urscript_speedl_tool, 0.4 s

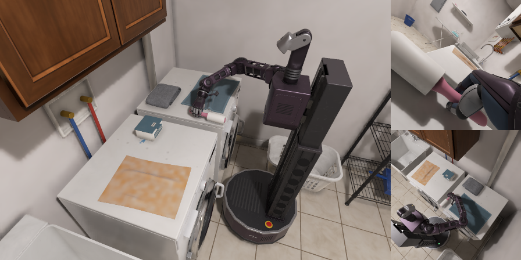R 21 805 1001, -9 97 -24, -35 -26 -90, 0, tips 13 24 103, 17 36 103, 3 36 103, -10 39 102, -23 44 91. Camera 1672, 0 67 74, 100 0 0

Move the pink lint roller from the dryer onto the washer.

speedl(in_tool([-0.001, 0.007, -0.019, 0.00, 0.00, 0.00]), a=5)
rq_move(255)
set_thumb([-0.001, 0.003, 0.001])
set_index([0.000, 0.000, 0.000])
set_middle([0.001, -0.004, 0.001])
set_ring([0.002, -0.002, -0.003])
set_little([-0.003, 0.002, 0.001])
